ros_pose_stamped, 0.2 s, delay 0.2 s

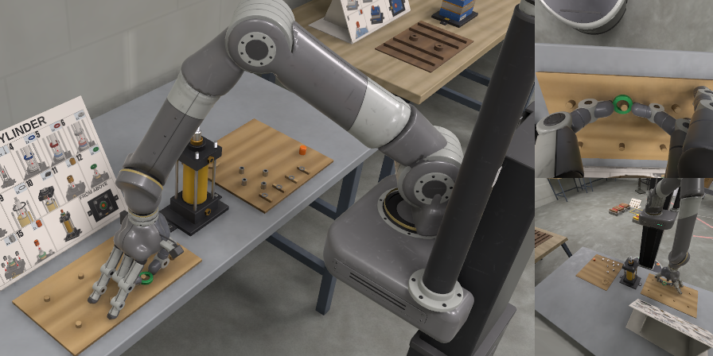R 507 275 7, 0 0 -100, 0 100 0, 26, tips 0 -28 158, 30 115 165, 0 22 160, -30 114 166. Base. Camera -253 967 1101, 44 -65 -62, -78 -62 10
pose: {position: {x: 0.5068, y: 0.2753, z: 0.0073}, orientation: {x: 0.001, y: 1.000, z: 0.002, w: 0.001}}
gripper: {position: 0.0260}
thumb: {thumb_x: 0.0000, thumb_y: -0.0276, thumb_z: 0.1578}
index: {index_x: 0.0303, index_y: 0.1149, index_z: 0.1648}
middle: {middle_x: 0.0000, middle_y: 0.0218, middle_z: 0.1597}
ring: {ring_x: -0.0303, ring_y: 0.1143, ring_z: 0.1657}
base: {forward: 0.0000, left: 0.0000, turn_left: 0.000}

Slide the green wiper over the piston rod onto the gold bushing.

pose: {position: {x: 0.5067, y: 0.2744, z: 0.0144}, orientation: {x: 0.002, y: 1.000, z: -0.001, w: 0.000}}
gripper: {position: 0.0108}
thumb: {thumb_x: 0.0000, thumb_y: -0.0241, thumb_z: 0.1566}
index: {index_x: 0.0303, index_y: 0.1054, index_z: 0.1709}
middle: {middle_x: 0.0000, middle_y: 0.0170, middle_z: 0.1579}
ring: {ring_x: -0.0303, ring_y: 0.1089, ring_z: 0.1695}
